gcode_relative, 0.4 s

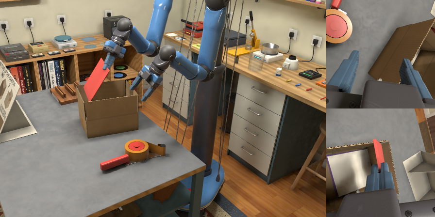R 577 43 338, 58 24 -78, 81 -16 56, 3. L 509 236 270, 53 -21 -82, 23 -90 38, 70. Base. Camera 1163 1430 931, -49 -73 -48, -84 54 3

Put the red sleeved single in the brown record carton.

T1 G91 G1 X21.5 Y-5.3 Z-70.4 A0.5 B3.1 C0.2 S0.4
